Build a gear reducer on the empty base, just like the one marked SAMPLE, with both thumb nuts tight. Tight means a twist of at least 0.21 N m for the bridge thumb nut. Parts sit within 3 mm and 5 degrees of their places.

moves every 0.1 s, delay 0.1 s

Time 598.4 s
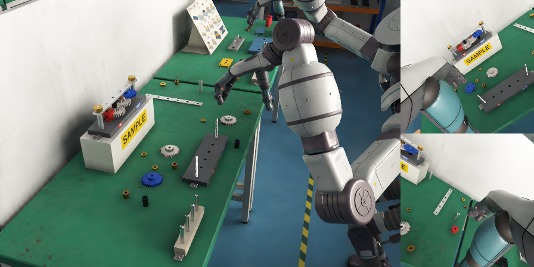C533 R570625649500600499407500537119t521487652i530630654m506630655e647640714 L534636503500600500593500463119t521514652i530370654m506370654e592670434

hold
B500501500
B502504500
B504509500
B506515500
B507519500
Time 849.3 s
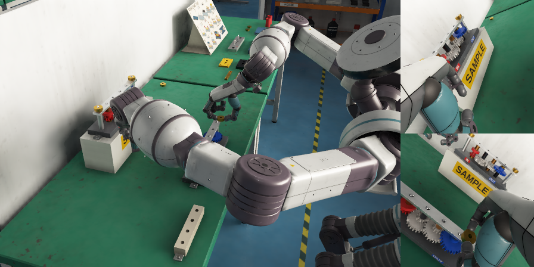C533 R517685558494600501401494516012t525535633i526578636m509556579e599632661 L445681512498600506540506408016t524467633i526416635m509446593e529631400

R473494446e454490458
R473494446499499501500e456493454
R473494446e460493454
R474496448e463494452
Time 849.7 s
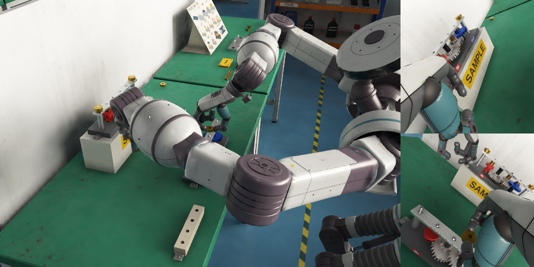C533 R506683537494600501401494514012t525535633i526578636m509556579e580628643 L445681512497600506540506409016t524467633i526416635m509446593e529631400

R476498453500499501500e469496457
R479500460e475499463
R484502470e482502473
R489504479e487502479
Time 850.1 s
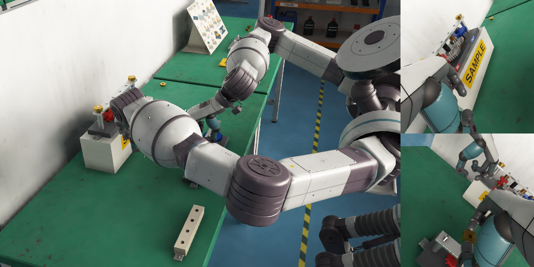C533 R497682518494600501401494513012t525535633i526578636m509556579e567627625 L444681512498600506540506409016t524467633i526416635m509446593e529631400

R494505488
R497506493
hold
hold
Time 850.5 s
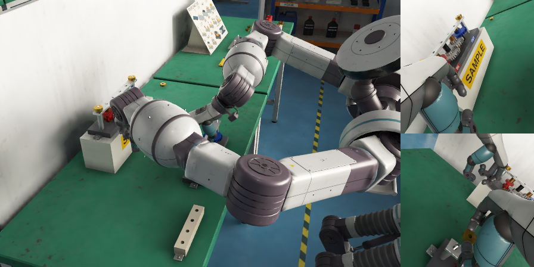C533 R495685513494600501401494513012t525535633i526578636m509556579e563628619 L445681512497600506540506408016t524467633i526416635m509446593e529631400

hold
hold
R502505498499500500500
R504509497
R504511497499500499500
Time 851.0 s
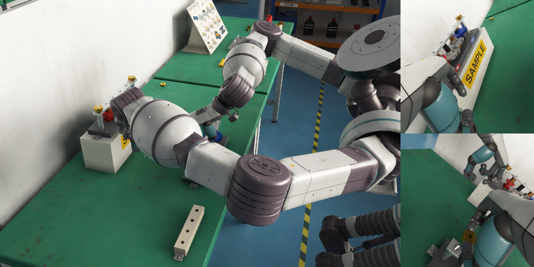C533 R495686513494600500401494514012t525535633i526578636m509556579e563628619 L445681512497600506540506409016t524467633i526416635m509446593e529631400

R502509499
R501508499
R500506500
R500505500
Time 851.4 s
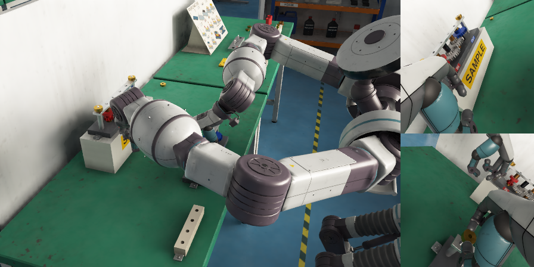C533 R496690512494600500401494514012t525535633i526578636m509556579e562631619 L445681512497600506540506409016t524467633i526416635m509446593e529631400

R500504500
R500504500
R500503500
R500502500
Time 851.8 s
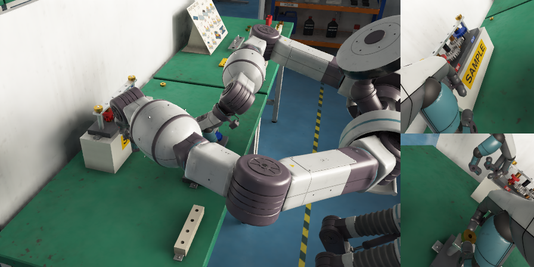C533 R496691512494600500401494514012t525535633i526578636m509556579e562632619 L445681512497600506540506409016t524467633i526416635m509446593e529631400

R500501500
hold
hold
hold
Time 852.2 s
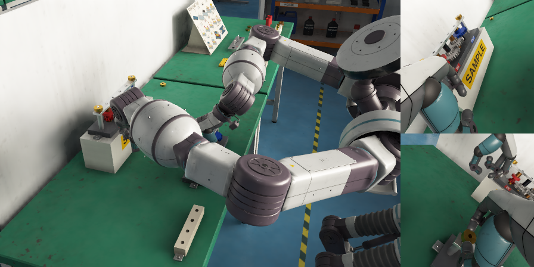C533 R496692512494600500401494514012t525535633i526578636m509556579e562633619 L445681512497600506540506409016t524467633i526416635m509446593e529631400

R500502500e501497501
R500504500
R500504500
R500504500500501500500
R500502500500507500500
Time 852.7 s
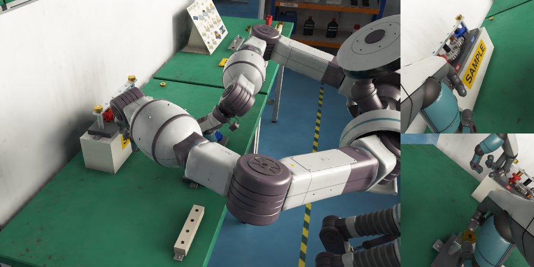C533 R496693512494600500401494514012t525535633i526578636m509556579e562632619 L445681512497600506540506409016t524467633i526416635m509446593e529630400

R500502500500514500500
R500500500500525500500e489495475
R500500500500534500500
R501501500500539500500e484493457
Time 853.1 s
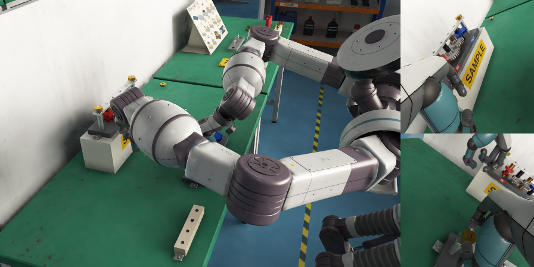C533 R496693512494600500407495537012t525535633i526578636m509556579e558632611 L445681512497600506540506409016t524467633i526416635m509446593e529631400

R501501500501538500500e489477454
R500500500502531500500e495468459
R500500500502522500500e499470468
R500501501501512499500
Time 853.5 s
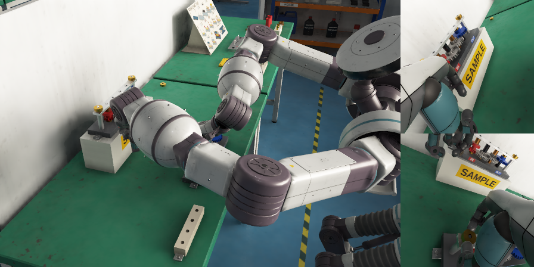C533 R497694512494600502432495573012t525535633i526578636m509556579e555625599 L444681512497600506540506408016t524467633i526416635m509446593e529631400

hold
hold
hold
hold
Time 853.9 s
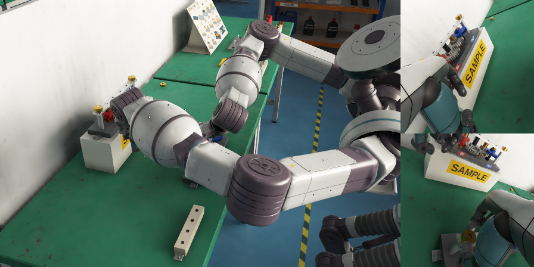C533 R497694512496600503439495579012t525535633i526578636m509556579e555621594 L445681512497600506540506409016t524467633i526416635m509446593e529631400

Rt500504499i501494498
R499502501t500499500i500499500
R499501501i500501500
R500500501
R500494500t500499500i500501500e502494499
R499488502i500501500e504490501
R497479512t500495500i499505500m500500501
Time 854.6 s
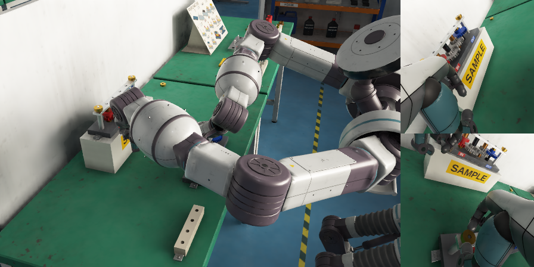C533 R496692512496600504439494579015t525532634i526580636m509556579e555619594 L444681512498600506540506408016t524467633i526416635m509446593e529631400

R495476524500499500500t500492499i499510499m500499506
R491482540500498500500t499489503i498512499m500500507
R489494550500497500500t499492505i499509502m500500507e517498543
R487503556499497500500t499497503m500500507e519502547
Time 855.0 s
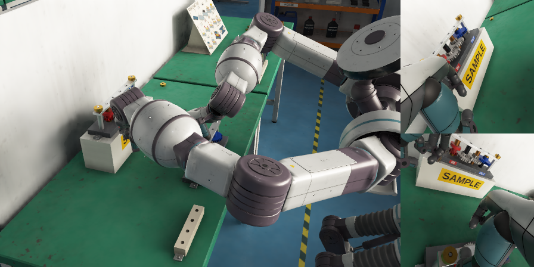C533 R494685523495600504438494578030t524523635i525591635m509555585e559616601 L445681512497600506540506409016t524467633i526416635m509446593e529631400

R487506556499496500500t500501500m500499506e520505546
R487507556500496500500e521507545
R488508556500496500500t500501499m500500502e521508541
R487507556500496500500m500500501e522508539
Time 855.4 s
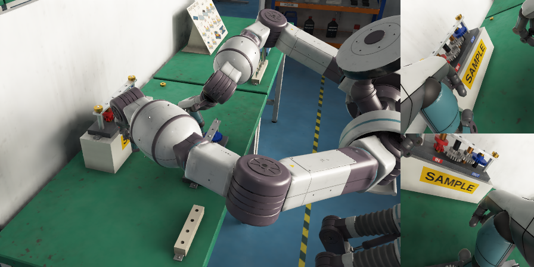C533 R489687546496600503434495575031t524522636i524594638m509554592e567618620 L445681512497600506540506409016t524467633i526416635m509446593e529631400

R487508556500496500500e523509538
R487508556500496500500e524508536
R488508556500496501500
R488507556500496501500
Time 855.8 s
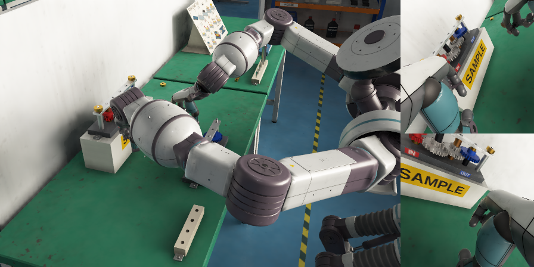C533 R483690568496600503430495571031t524522636i524594638m509554592e576621635 L445681512497600506540506409016t524467633i526416635m509446593e529631400

R487508556500496500500e524511530
R487508556500495500500e523511527
R487507555500495501500e524510526
R487507556500495501500e524511525
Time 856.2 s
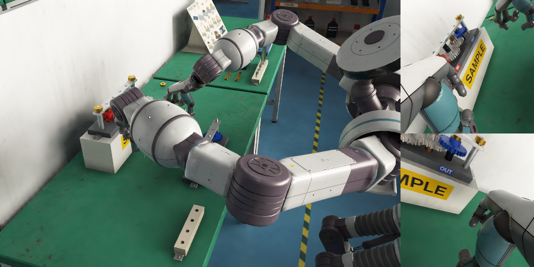C533 R478693591496600503425495566031t524522636i524594638m509554592e585626648 L444681512497600506540506409016t524467633i526416635m509446593e529631400

R487507556500496501500e521511521
R487508556500496501500e521511520
R487508555500495501500
R487507556500495500500
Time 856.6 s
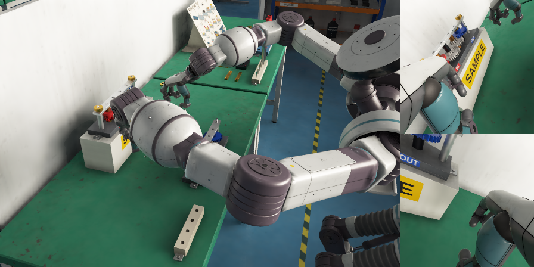C533 R473696614496600503421495561031t524522636i524594638m509554592e594630656 L445681512497600506540506409016t524467633i526416635m509446593e529631400

R487508556500495500500e516512514
R487508556500496501500e514511512
R487507555500496501500e511512510
R487507556500496501500e508512508
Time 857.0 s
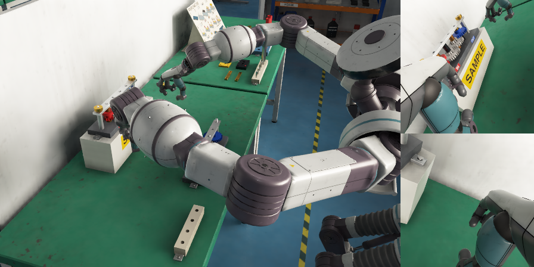C533 R468699636496600503417495556031t524522636i524594638m509554592e600635662 L445681512497600506540506409016t524467633i526416635m509446593e529631400

R487508556501495501500e505511506
R487508556501496501500e503510504
R487507556500496501500
R486507555500496501500
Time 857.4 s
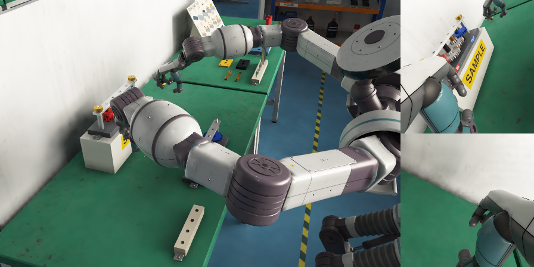C533 R463702659496600503414495551031t524522636i524594638m509554592e602640664 L445681512497600506540506409016t524467633i526416635m509446593e529631400

R486508555500496501500
R486508555500497501500e489513495
R487509555500497501500e486514493
R488508549501497501500e483514491
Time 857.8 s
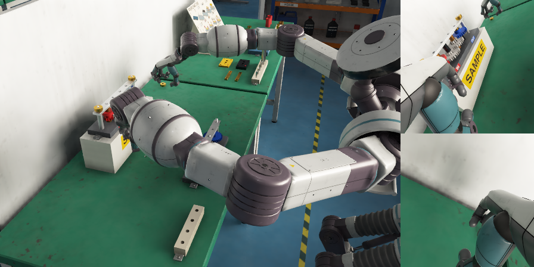C533 R458706682496600502411495546031t524522636i524594638m509554592e599646664 L445681512497600506540506409016t524467633i526416635m509446593e529631400

R489510540e483514489
R491508530501499501500
R494509520
R497509511
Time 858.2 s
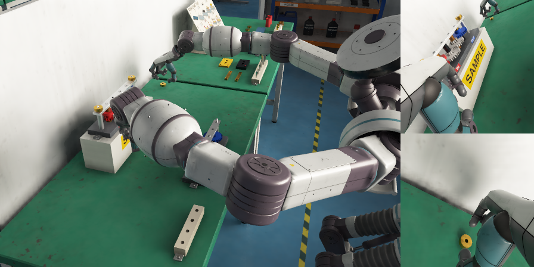C533 R454709697496600502410495543031t524522636i524594638m509554592e593651659 L444681512497600506540506409016t524467633i526416635m509446593e529630400

R497507505
hold
R500501501500499500500
R500500500
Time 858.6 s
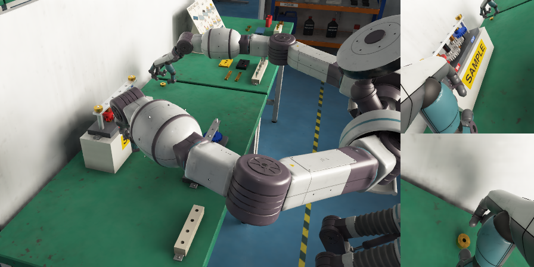C533 R453712699495600503410495543031t524522636i524594638m509554592e590654658 L445681512497600506540506409016t524467633i526416635m509446593e529631400

R500500500500500500500
hold
R500500500
R500503500t500503497i500497497
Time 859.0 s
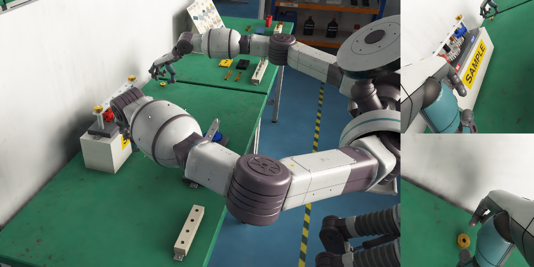C533 R453712699495600503410495543031t524522636i524594638m509554592e590654658 L445681512497600506540506409016t524467633i526416635m509446593e529631400

R500508500t500505497i500495497
R500512500
R500513500i500496500
R499510500i500495500
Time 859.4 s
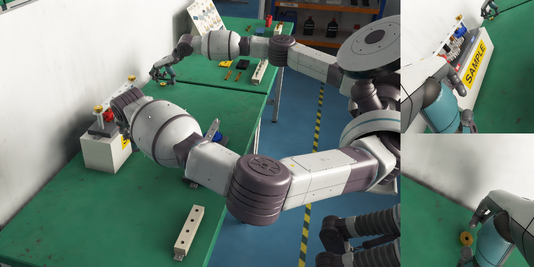C533 R453715699495600502410495543025t524527633i525589635m509554592e590655658 L445681512497600506540506409016t524467633i526416635m509446593e529631400

R499507500t501503500i501495500
R500504500t501504500i501495500
Rt500504500i500495500
Rt500503500i500495500
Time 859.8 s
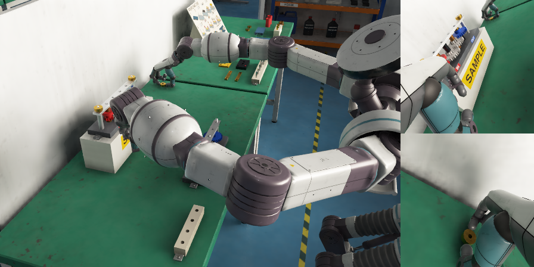C533 R453718699495600503410495543017t524531633i526582635m509554592e590657658 L445681512497600506540506409016t524467633i526416635m509446593e529631400

Rt500503500i501495500
Rt500503500i501495500
Rt500499500i500499500
Rt500502499i500497498m500500499
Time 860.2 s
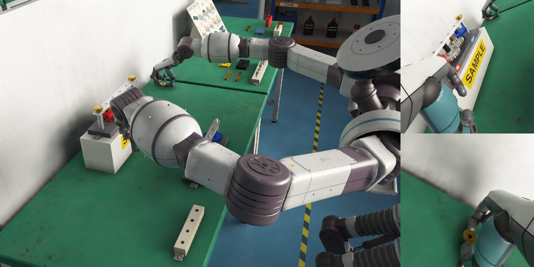C533 R453717699495600503410495543013t524533633i526579636m509554592e590657658 L445681512497600506540506409016t524467633i526416635m509446593e529631400

Rt501506498i501494497m500499496
R500499500t501509497i502492496
R500496500m500500496
R500493500t500509497i501490496m500500496
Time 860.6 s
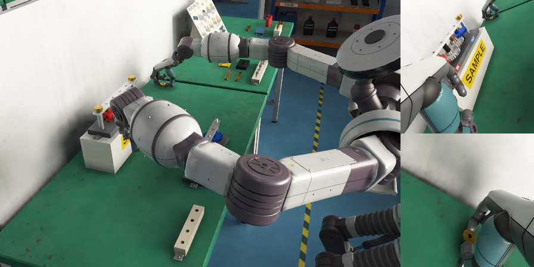C533 R453717699495600503410495543011t525534633i527578635m509554588e590657658 L444681512497600506540506409016t524467633i526416635m509446593e529631400

R500491500m500500496
R500490500m500500496
R500489500m500500496
R500489500
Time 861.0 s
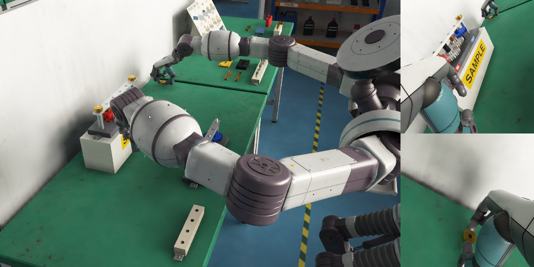C533 R453714699495600503410495543011t524535633i526578635m509554584e590656658 L445681512497600506540506409016t524467633i526416635m509446593e529631400

R500490500m500500496
R500493500
R500496500
Rm500502499
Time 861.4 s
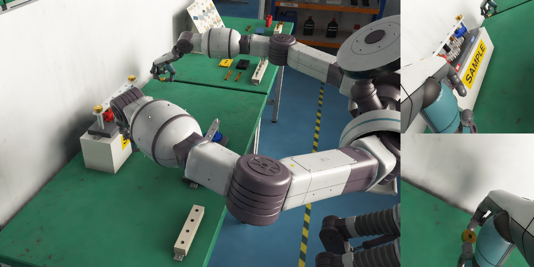C533 R453711699495600503410495543011t524535633i526578635m509554580e590654658 L445681512497600506540506409016t524467633i526416635m509446593e529631400

hold
hold
hold
R505498490e510493507
R511496478500499500500e521487514
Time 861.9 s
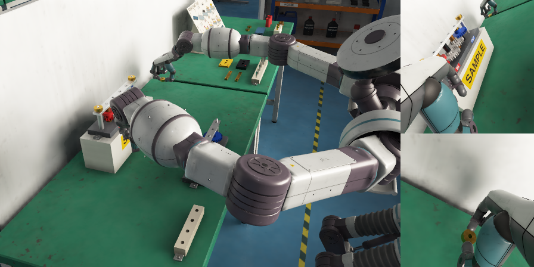C533 R454710698495600502410495543012t524535633i526578635m509556579e591653659 L444681512497600506540506409016t524467633i526416635m509446593e529631400

R517492466500498500500
R521490458500497500500
R524490451499497500500
R526490448499496500500e529485516
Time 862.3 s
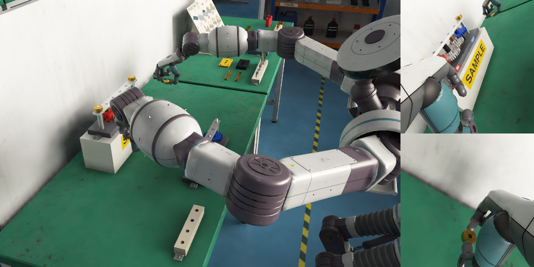C533 R460708685495600503409494540012t524535633i526578635m509556579e600649664 L445681512498600506540506408016t524467633i526416635m509446593e529631400

R526490446499496499500
R526489446499496499500
R526489445499496499500
R527490446499496499500e517491507
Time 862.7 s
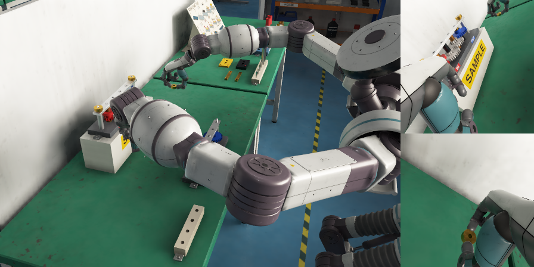C533 R470704664494600503407493536012t524535633i526578635m509556579e611644670 L445681512498600506540506409016t524467633i526416635m509446593e529631400

R526489446499495499500e514489505 Le500500500
R526488446499495499500e513490504
R526490446499495499500e508492502
R526489446499495499500e507490501
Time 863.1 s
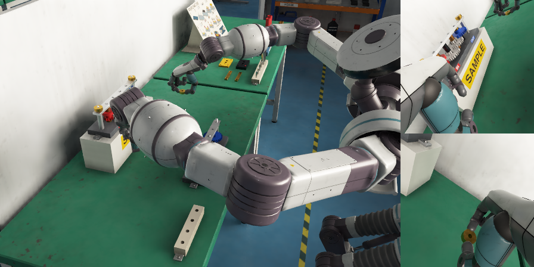C533 R481699642494600503405493530012t524535633i526578635m509556579e618640673 L445681512498600506540506408016t524467633i526416635m509446593e529631400

R526490447499495499500
R526489446499496499500
R526489446499496499500
R526489445499496499500t502509497i502490497e496489496
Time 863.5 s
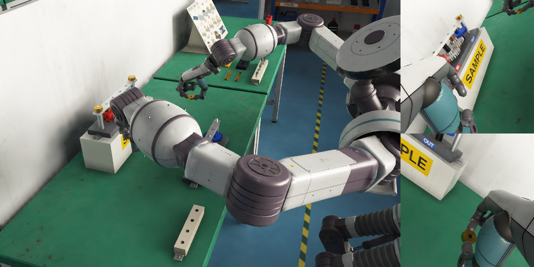C533 R491695621494600502403493524012t524535633i526578635m509556579e621637673 L445681512498600506540506408016t524467633i526416635m509446593e529631400

R525489446499495499500e495486495
R525489446500495499500
R526489446500496499500
R525489447500497499500e487489492
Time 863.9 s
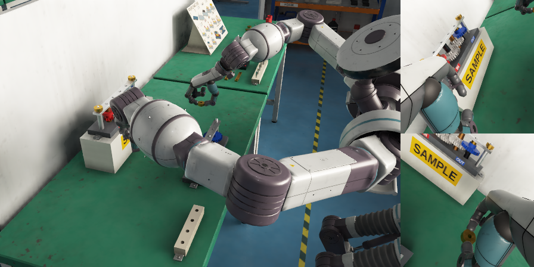C533 R502691599494600501402493518012t525535633i527578636m509556579e619633672 L445681512498600506540506409016t524467633i526416635m509446593e529631400

R522490453499497499500e487486490
R519492460
R515494469500498499500
R511496477
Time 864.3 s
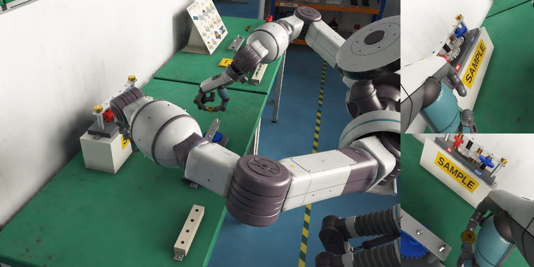C533 R510687581494600500401494515012t525535633i527578636m509556579e614628668 L445681512498600506540506409016t524467633i526416635m509446593e529631400

R507497485
R504498491499499500500
R502499496
hold
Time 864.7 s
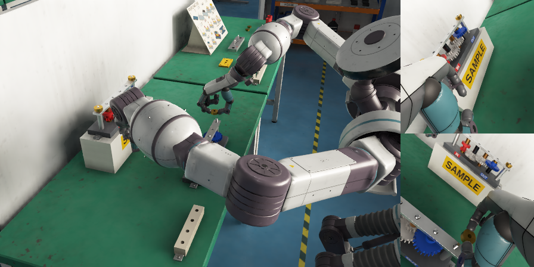C533 R513686575494600500401494514012t525535633i527578636m509556579e611626666 L444681512497600506540506409016t524467633i526416635m509446593e529631400

hold
hold
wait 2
R503503497
R506506495499500499500
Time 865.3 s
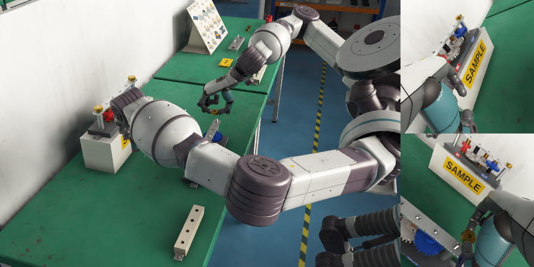C533 R513687575494600500401494514012t525535633i527578636m509556579e611627666 L445681512497600506540506409016t524467633i526416635m509446593e529631400

R505507495
R503505498
R501505499
R500505500
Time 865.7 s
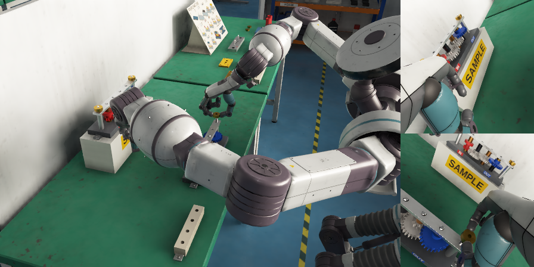C533 R515689574495600499401495514012t525535633i527578636m509556579e611628666 L445681512497600506540506409016t524467633i526416635m509446593e529631400

R500504500e500499500
R500504500e500497499
R500504500e499500499
R500505500
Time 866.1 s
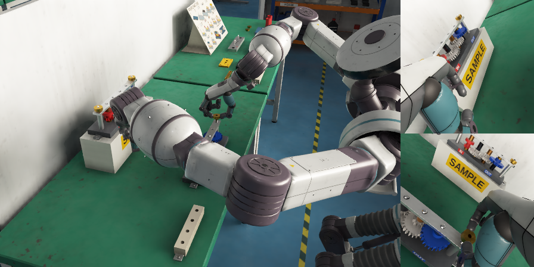C533 R515691574495600499401495514012t525535633i527578636m509556579e611628666 L445681512497600506540506408016t524467633i526416635m509446593e529631400

hold
hold
hold
L508496499500496500500t500504500i499496500
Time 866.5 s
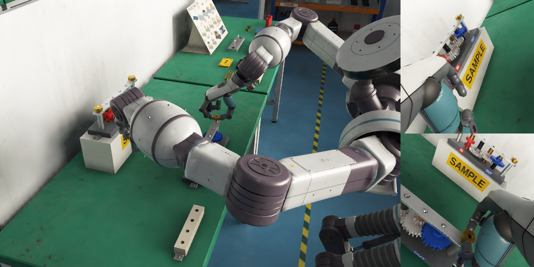C533 R515692574495600499401495514012t525535633i527578636m509556579e610628666 L445681512497600506540506409016t524467633i526416635m509446593e529631400

L518492499500492499500t500508501i499493500
L528492499500488499500t500510504i498490504
L533496499500485500500t497511509i497490508
L535501499500482500500t497511514i498493512
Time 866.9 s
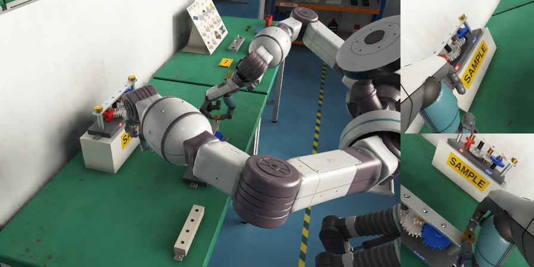C533 R515692574495600499401495514012t525535634i527578636m509556579e610628666 L454679511497600505553506416032t523477637i524406639m509446593e535627394

L535502499500481499500t498509514i498491515e517491483
L534503499499481499500t500510511e513493488
L533503499499481499500t502506505
L532504499499480499500t502504502i500496501
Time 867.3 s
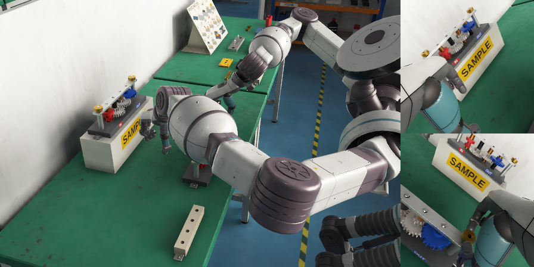C533 R515692574495600499401495514012t525535634i527578636m509556579e610628666 L466680511497600504572505430048t522489652i521396654m509446593e540624389

L531503500499480499500t502501501
L532504500499480499500
L533504500499480499500t499501500
L534506499499481499500t498500500e500493504
